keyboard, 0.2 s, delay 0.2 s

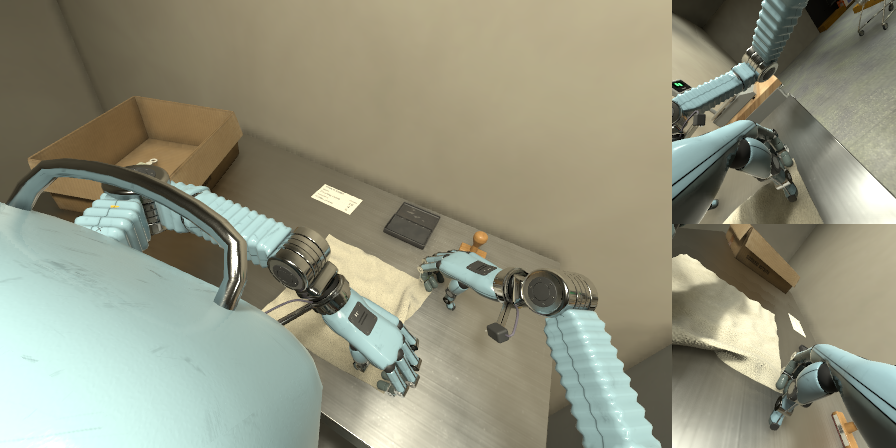R 270 544 391, 10 99 0, -51 6 86, 39, tips 16 61 127, 25 116 126, 7 117 128, -12 117 123, -28 120 106. L 107 538 223, -2 99 11, -87 -7 48, 30, tips 16 -66 127, 25 -112 127, 7 -112 127, -11 -113 122, -28 -116 106. Camera 1462, 6 68 73, 100 -9 0

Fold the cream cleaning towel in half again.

R> index 0 1 1 L> f1 w1
